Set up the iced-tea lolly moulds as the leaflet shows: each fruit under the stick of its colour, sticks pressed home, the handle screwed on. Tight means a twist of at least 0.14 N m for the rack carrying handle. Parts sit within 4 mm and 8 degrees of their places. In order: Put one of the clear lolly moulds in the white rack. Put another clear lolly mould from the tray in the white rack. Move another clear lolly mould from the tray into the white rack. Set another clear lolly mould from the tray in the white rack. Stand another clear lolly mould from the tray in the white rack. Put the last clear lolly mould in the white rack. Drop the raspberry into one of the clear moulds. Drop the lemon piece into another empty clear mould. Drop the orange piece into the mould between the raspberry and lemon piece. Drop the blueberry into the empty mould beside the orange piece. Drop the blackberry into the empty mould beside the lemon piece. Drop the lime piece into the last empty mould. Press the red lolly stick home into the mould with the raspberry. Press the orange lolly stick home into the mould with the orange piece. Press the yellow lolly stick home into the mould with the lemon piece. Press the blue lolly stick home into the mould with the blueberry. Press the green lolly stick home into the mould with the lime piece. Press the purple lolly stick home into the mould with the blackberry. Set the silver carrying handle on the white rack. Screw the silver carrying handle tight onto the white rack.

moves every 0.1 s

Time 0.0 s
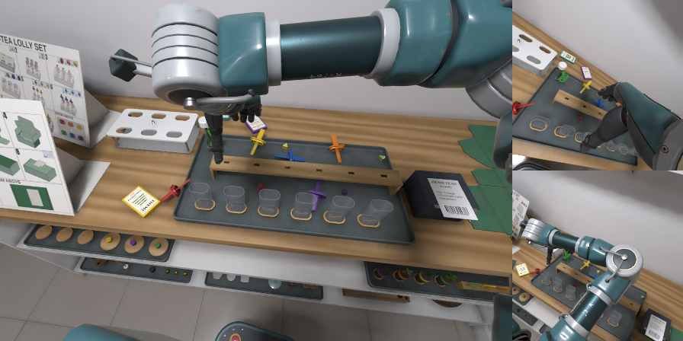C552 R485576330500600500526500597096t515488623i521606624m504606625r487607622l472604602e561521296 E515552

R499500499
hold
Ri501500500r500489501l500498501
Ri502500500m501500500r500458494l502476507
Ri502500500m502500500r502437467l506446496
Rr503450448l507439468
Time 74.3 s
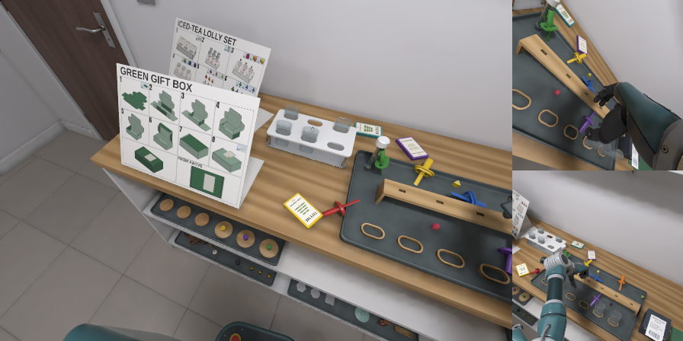C552 R624602291526596489539500592055t515512624i524582626m507582625r490540566l479539559e616553192 E515552

R539503475
R539503475
R537503476
R536503476
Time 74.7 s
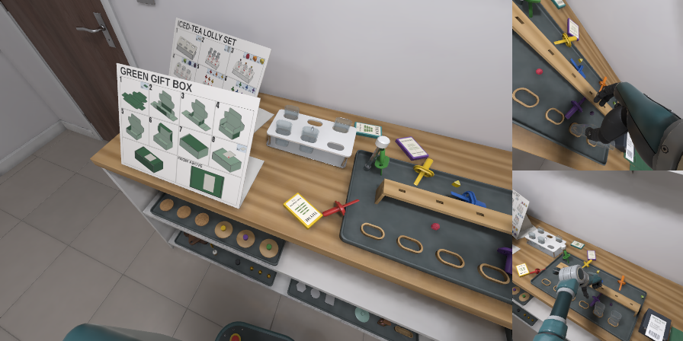C552 R641604281526596489539500592055t515512624i524582626m507582625r490540566l479539559e611552181 E515552

R534507478
R525519484
R515531491
R506532497
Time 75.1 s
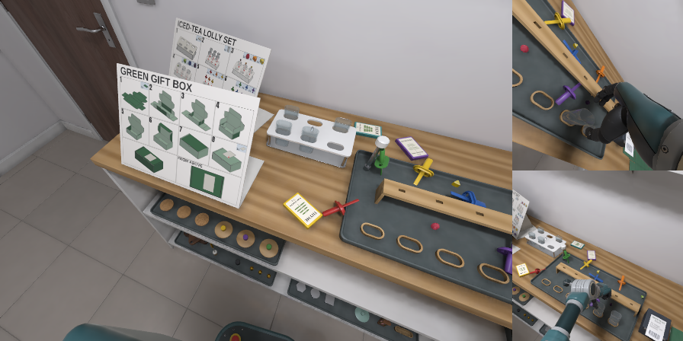C552 R653613273526596489539500592055t515512624i524582626m507582625r490540566l479539559e610550178 E515552

R501525500
R498513501
hold
hold
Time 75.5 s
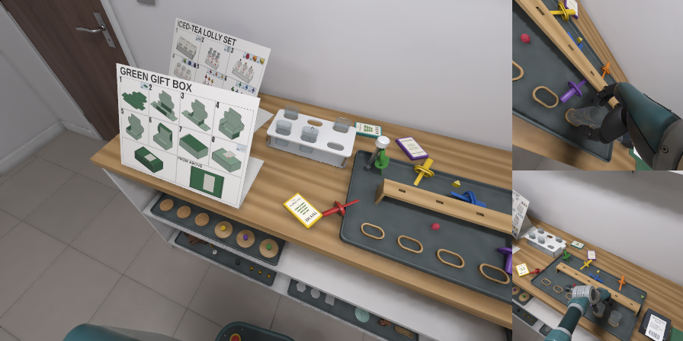C552 R653618274526596489539500592055t515512624i524582626m507582625r490540566l479539559e610550179 E515552

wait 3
R499499500
hold
hold
Rt500505500i500495500m500495500
hold
Rt500505500i500495500m500495500
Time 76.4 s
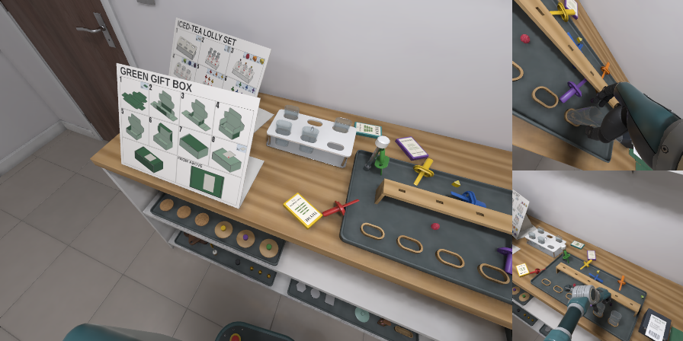C552 R653618274526596489539500592048t515515625i524578626m507578625r490540566l479539559e610550179 E515552

Rt500504500i500494500m500495500
Rt500504500i500494500m500495500
Rt500504500i500494500m500495500
Rt500504500i500494500m500495500
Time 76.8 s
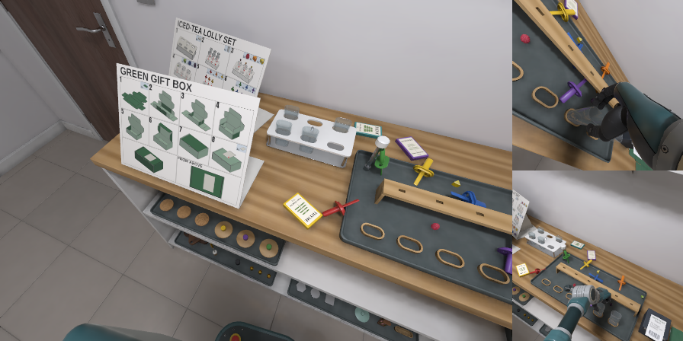C552 R653618274526596489539500592037t515520625i524571626m507572625r490540566l479539559e610550179 E515552

Rt500505500i500494500m500495500
Rt500505500i500493500m500495500
Rt500505500i500493500m500495500
Rt500501500i500498500m500495500
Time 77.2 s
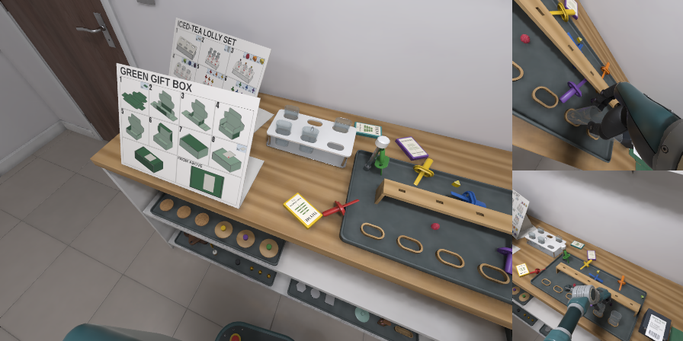C552 R653618274526596489539500592026t515524625i524564626m507566625r490540566l479539559e610550179 E515552

Rm500495500
Rt500507498i499495498m500499499
Rt501515497i499492498m499497498r500500498l500500498
Rt502521495i498490497m499494497r500500497
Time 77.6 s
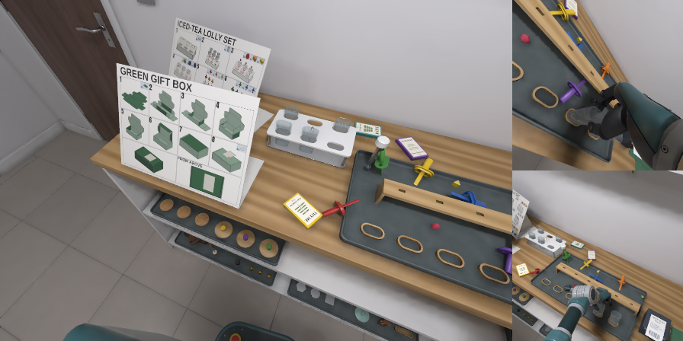C552 R653618274526596489539500592024t514524624i524563626m506565625r490540565l479539559e610550179 E515552

R499499500t502520495i498489497l500500497
Rm500492497r500500497
R499494500r500500497l501501498
R498484500r500500497l501501498
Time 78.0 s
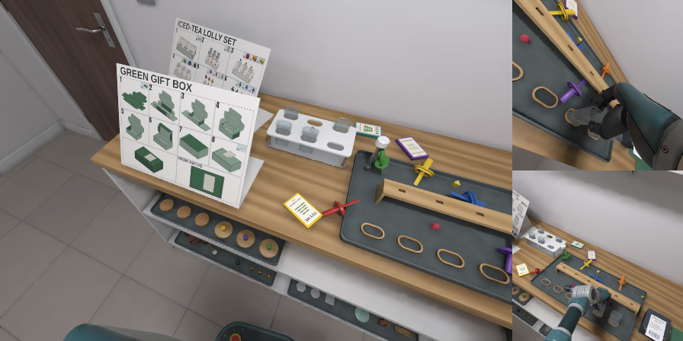C552 R653617274526596489539500592023t514526625i524563626m506565625r490540562l479539556e610550179 E515552

R495474502
R489466506r500500497l500500498
R483463512
R478465518r500501497l500500498
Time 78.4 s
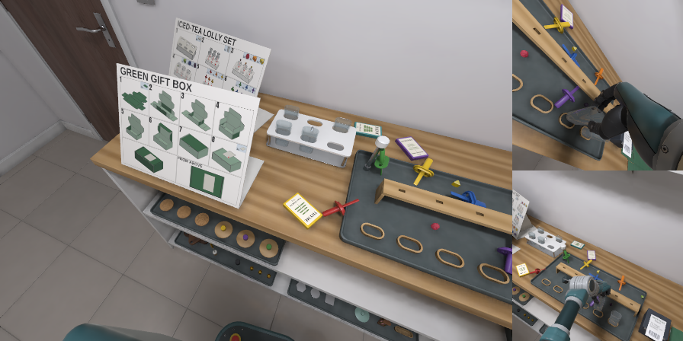C552 R649604276526596489539500592023t514526625i524563626m506565625r490540559l479540553e610550179 E515552

R473471522
R469479523e510506517
R464487523r499501499l500501499
R459493524
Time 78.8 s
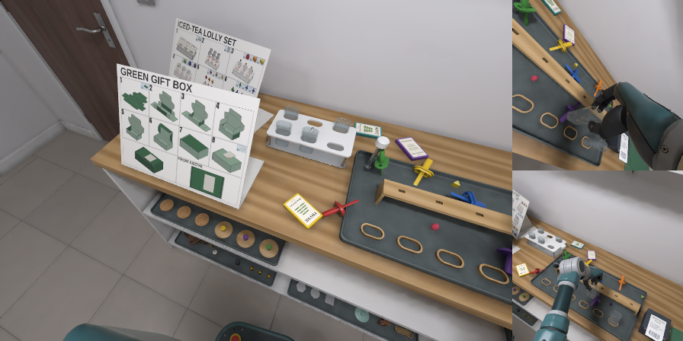C552 R637596286526596489539500592023t514526625i524563626m506565625r490541557l479540552e614552185 E515552

R457497525
R458498527t503519495r500502499l500501499
R460499528
R461499528
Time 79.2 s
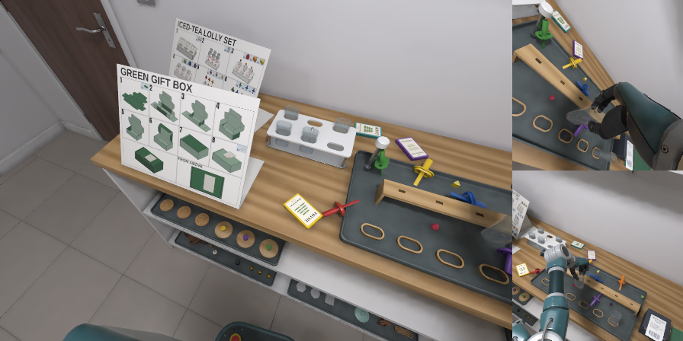C552 R621595297526596489539500592023t515526625i524563626m506564625r490543556l478542551e619552199 E515552

R461499527
R460499527
R459498526
R459498526
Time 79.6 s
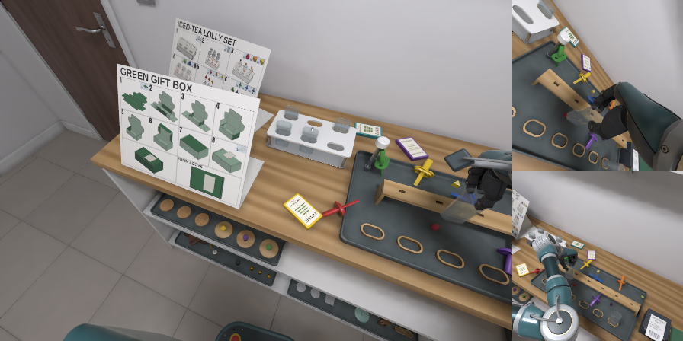C552 R605595308526596489539500592023t515526625i524563626m506564625r490543556l478542551e622554218 E515552

R459498525
R459499524
R460499524e493500547
R461499524
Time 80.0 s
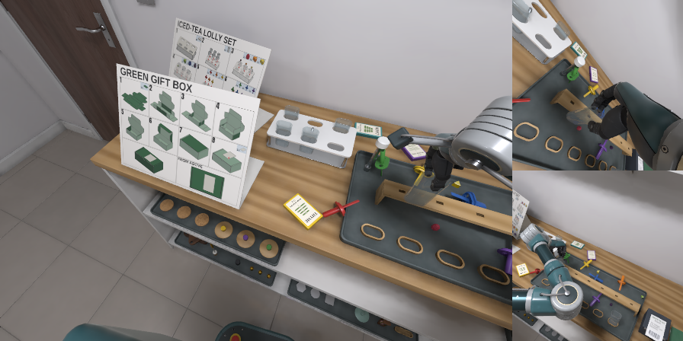C552 R588594319526596489539500592023t515526625i524563626m506564625r490543556l478542551e620555239 E515552

R461498524
R461498524
R462498524
R462498523
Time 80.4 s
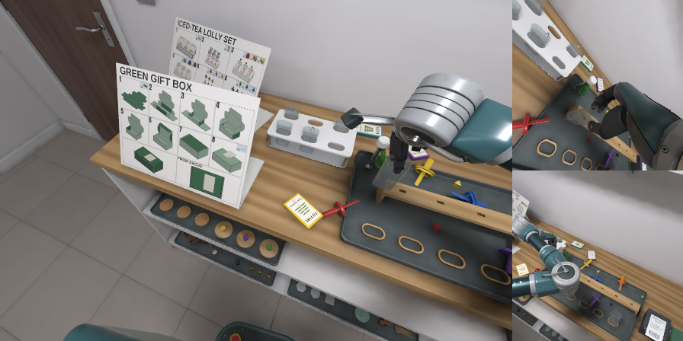C552 R573593329526596489539500592023t515526625i524563626m506564625r490543556l478542551e614555258 E515552

R462497524
R461496525
R465496528
R473498532
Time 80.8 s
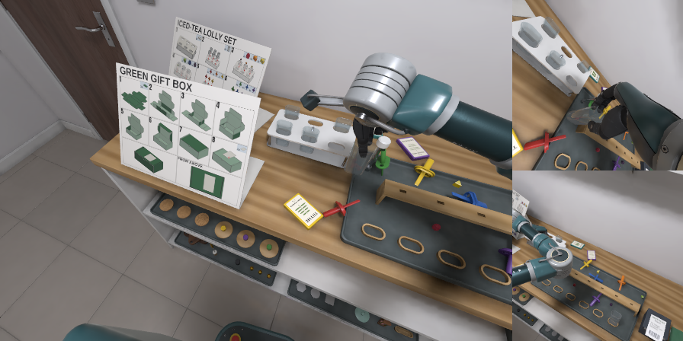C552 R558592340526596489539500592023t515526625i524563626m506564625r490543556l478542551e603554275 E515552

R482499537
R489499542501500500500
R493499545
R494499545
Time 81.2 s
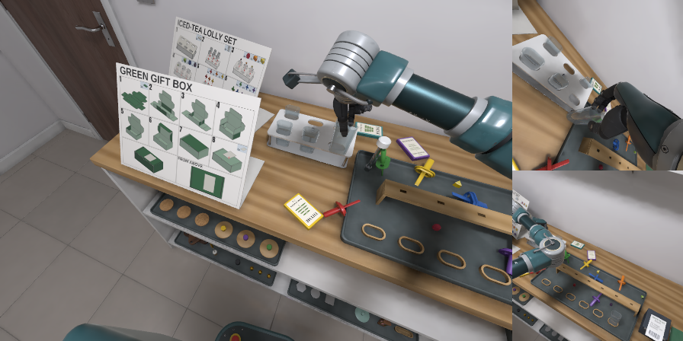C552 R553592357526596489540500592023t515526625i524563626m506564625r490543556l478542551e593553285 E515552

R495499545
R495499546
R495499546
R494499546
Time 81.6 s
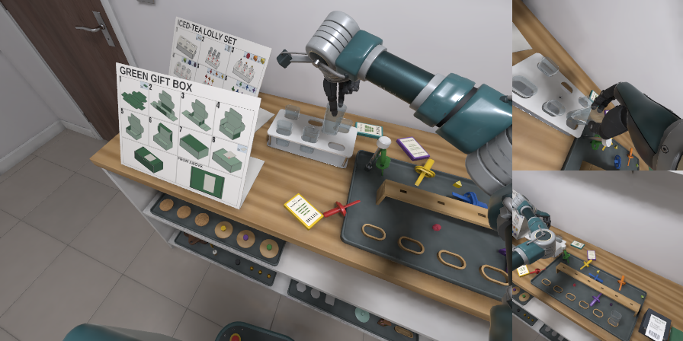C552 R551592377526596488540501592023t515526625i524563626m506564625r490543556l478542551e581552294 E515552

R494499545
R494500545
R495507538
R496518527
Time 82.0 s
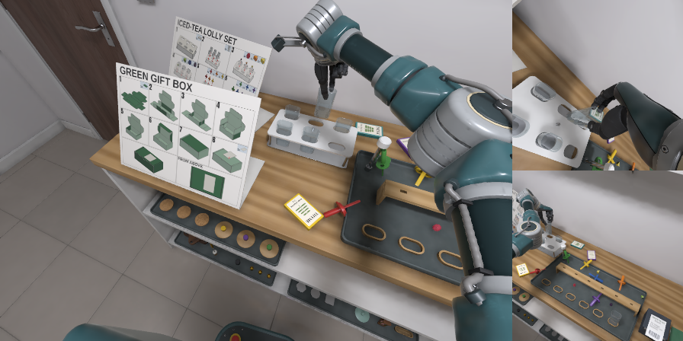C552 R549593395525596488540501592023t515526625i524563626m506564625r490543556l478542551e563551302 E515552

R498524514
R499524505
R500517500
R499508499
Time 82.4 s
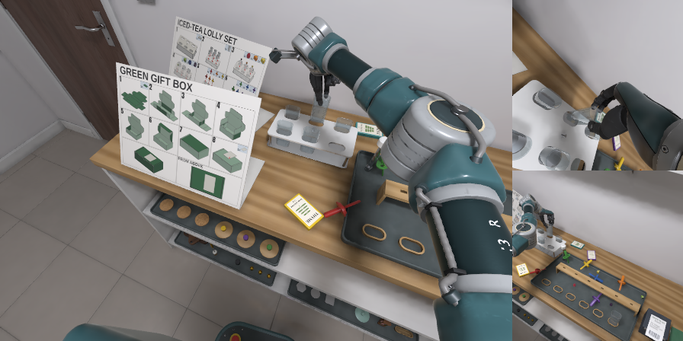C552 R549603399526596489539500592023t515526625i524563626m506564625r490543556l478542551e558555303 E515552

hold
hold
hold
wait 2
R499500497
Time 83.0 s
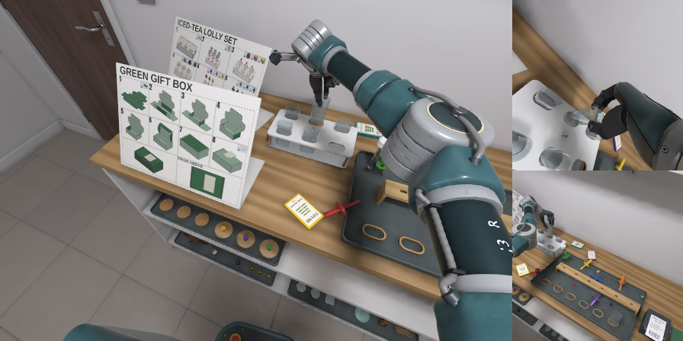C552 R549603399526596489539500592023t515526625i524563626m506564625r490543556l478542551e558556303 E515552

hold
hold
hold
R498498496
R498498494501501501500
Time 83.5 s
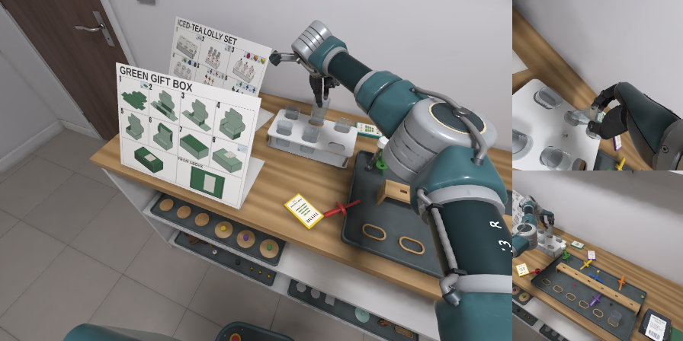C552 R549603398526596489539500592023t515526625i524563626m506564625r490543556l478542551e559556303 E515552

hold
R498501498
R498503499
R498503499
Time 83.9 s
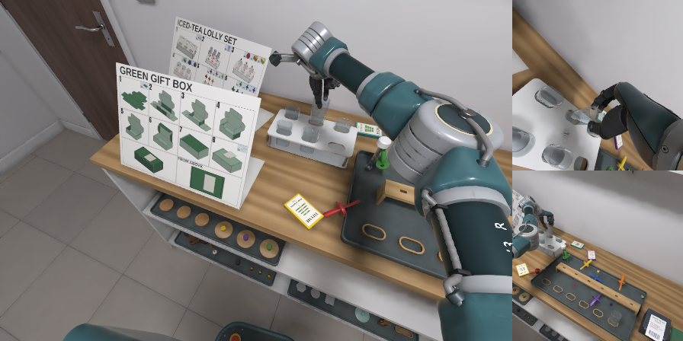C552 R548604398525596490540499592023t515526625i524563626m506564625r490543556l478542551e560556302 E515552

R499502499
R498502498
hold
hold
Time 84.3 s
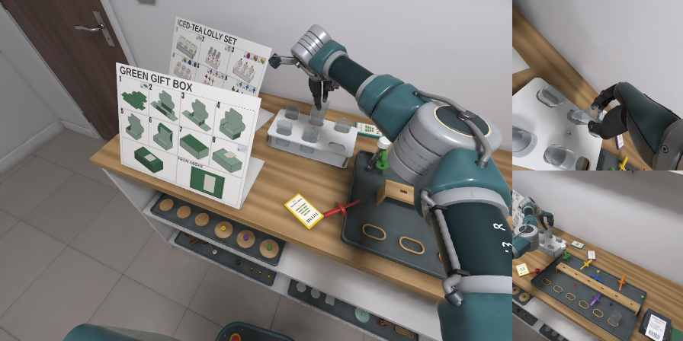C552 R548605397525596490540499592023t515526625i524563626m506564625r490543556l478542551e560557302 E515552

hold
R499501499
R500504499
R499508498
R499510498
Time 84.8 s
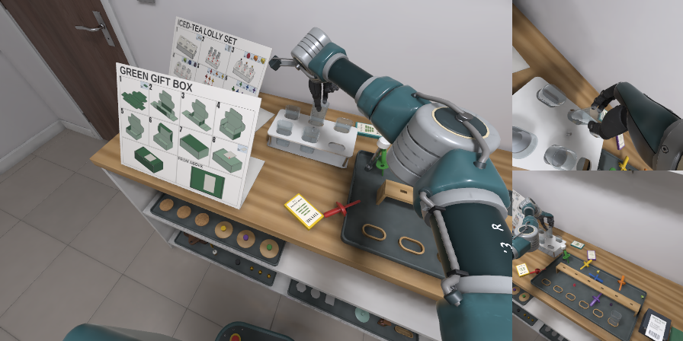C552 R548606397525596490540499592023t515526625i524563626m506564625r490543556l478542551e560558302 E515552

R498511498
R498511498
R498511499
R499511499
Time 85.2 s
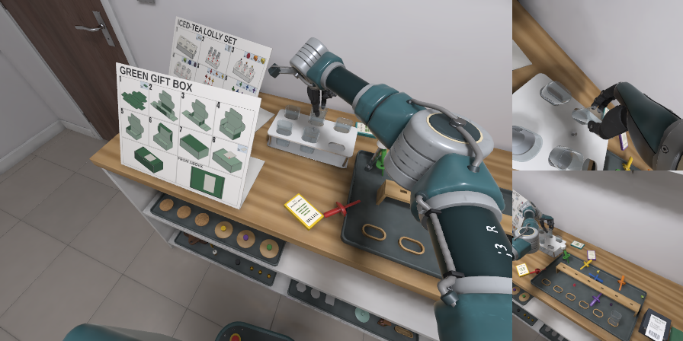C552 R548611397525596490540499592023t515526625i524563626m506564625r490543556l478542551e560560302 E515552

R499511498
R500510498
R500508499
R499506499
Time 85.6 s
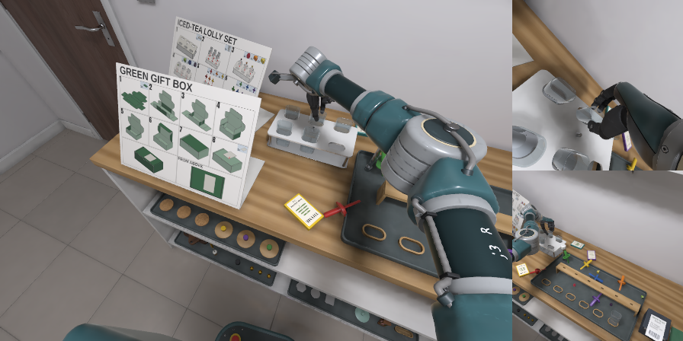C552 R549616397525596490540499592023t515526625i524563626m506564625r490543556l478542551e560562302 E515552

R499503499
R499500499
hold
Rt501519495
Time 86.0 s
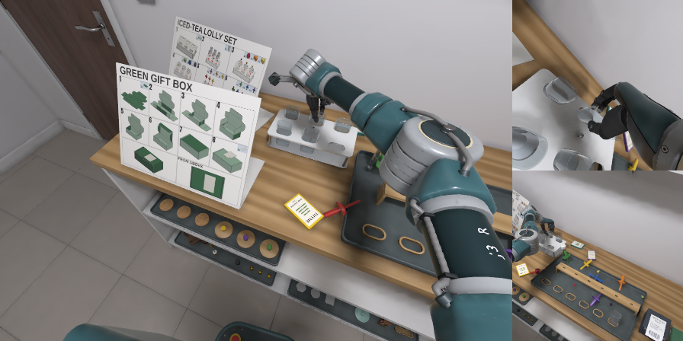C552 R549617398525596490540499592023t515526625i524563626m506564625r490543556l478542551e559562302 E515552

Rt501514497i499492498m499495498
Rt500505499i500497499m500498499
Rt501500500i500501500m500501500
Rt501499500i500501500
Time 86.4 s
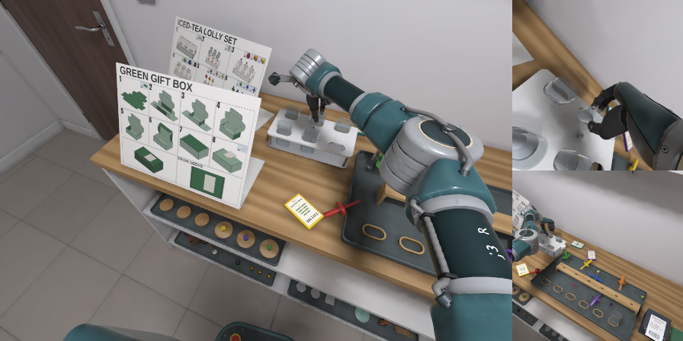C552 R549617398525596490540499592025t515524625i524564626m506565625r490543556l478542551e559562302 E515552

Rt500498500i500502500m500502500
Rt500498500i500502500m500502500
Rt500495500i499507500m500505500r500499501l500499501
Rt500491499i499513499m500511500r500499502
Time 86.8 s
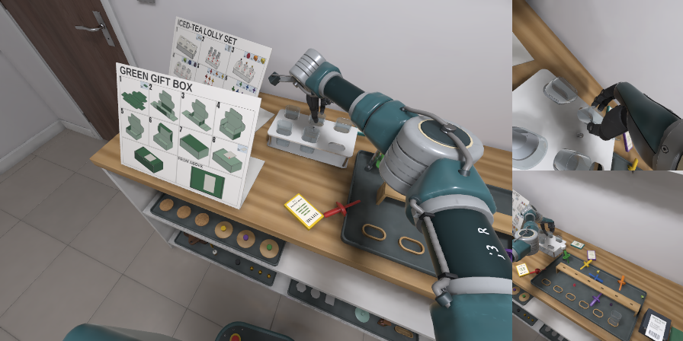C552 R549617398525596490540499592031t515522625i524567626m506568625r490543556l478542551e559562302 E515552

Rt500490499i500513499m500512500r500498506l501498505
Rt500494500r500499504l501499504
Rt500498500r500499506l501499506
Ri500501500r500499505l500499504
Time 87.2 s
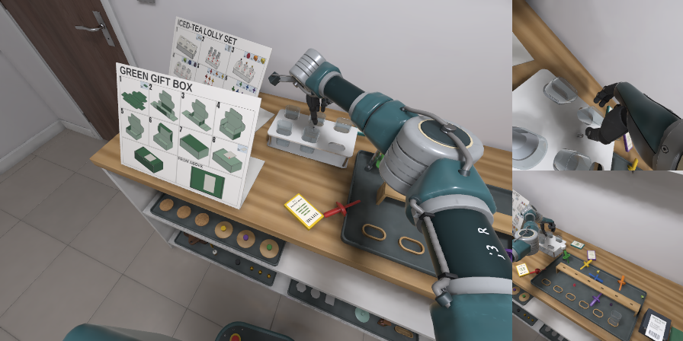C552 R549617398525596490540499592052t515513624i524580625m506580625r490541561l479540556e559562302 E515552

hold
Rl500500502
Rr500500501
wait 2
R499489499
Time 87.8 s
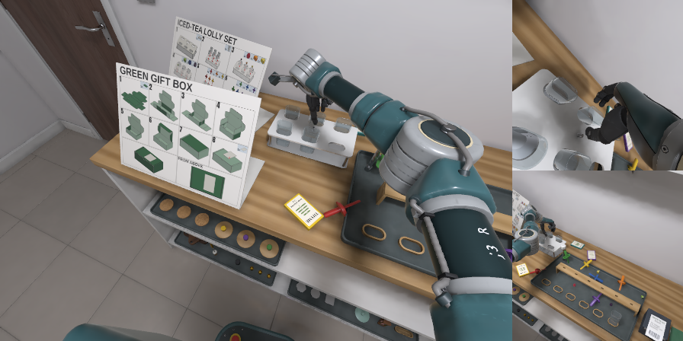C552 R549617398525596490540499592052t515513624i524580625m506580625r490540566l479539560e559562302 E515552

R499478498e500494500
R500468496
R501466491
R504471481501500502500
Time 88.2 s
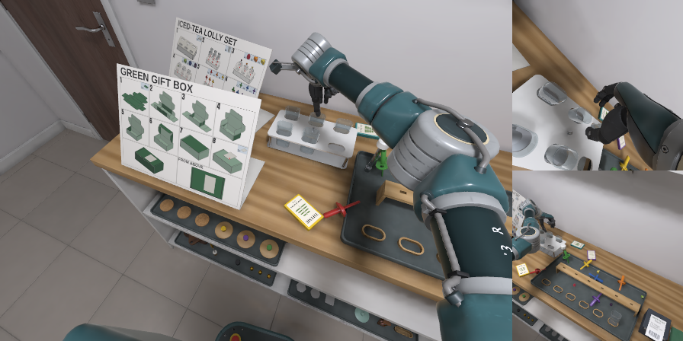C552 R549606396525596490540499592052t515513624i524580625m506580625r490540566l479539560e563559302 E515552

R507479469502500503500
R511488460501500504500
R512491456501500505500
R512493455501500505500
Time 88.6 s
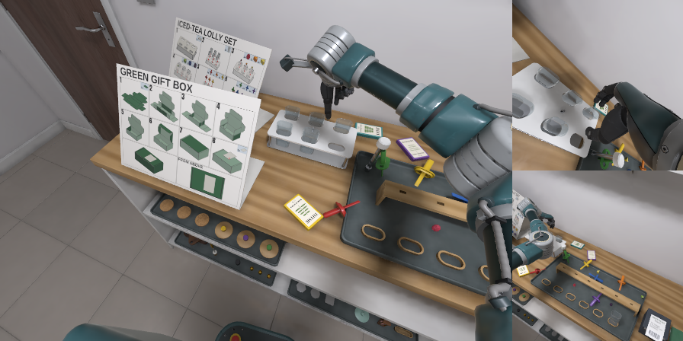C552 R553600382520598493540498592052t515513624i524580625m506580625r490540566l479539560e581557293 E515552

R512492454501499505500
R512492454501499505500
R512493454501500505500
R513495455500501504500
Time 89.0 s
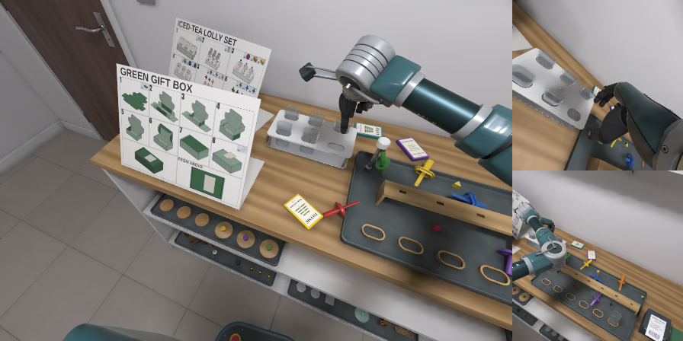C552 R558596363513599496539498592052t515513624i524580625m506580625r490540566l479539560e598557280 E515552

R515497456500501504500e529506466
R517498458500502504500
R519499460501504503500
R520498460501505503500
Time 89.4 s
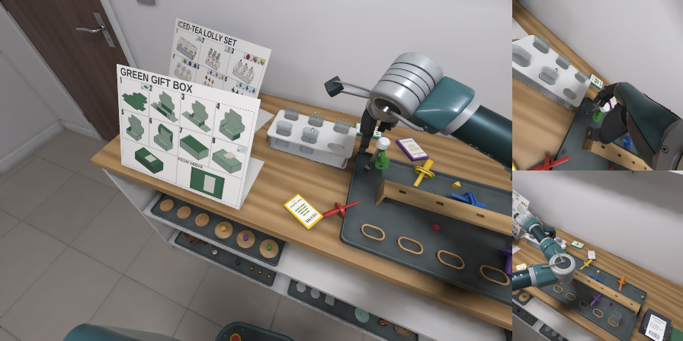C552 R565596346508600498542499591052t515513624i524580625m506580625r490540566l479539560e609559266 E515552

R521497460500504503500
R521497460500504503500
R521498460501505502500
R520497460501505502500
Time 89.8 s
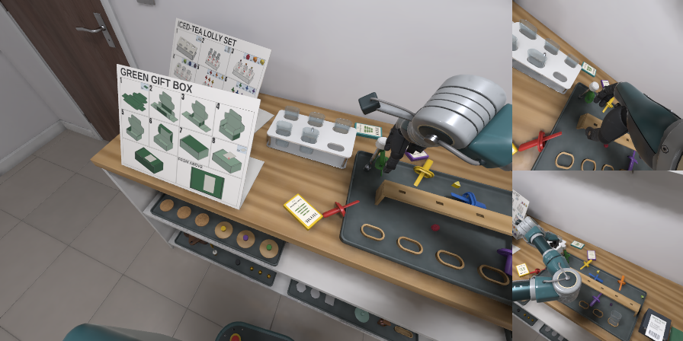C552 R574595330504600499548499588052t515513624i524580625m506580625r490540566l479539560e617559249 E515552

R520496461501504502500
R515498469500503502500
R510499479500502502500
R504499490
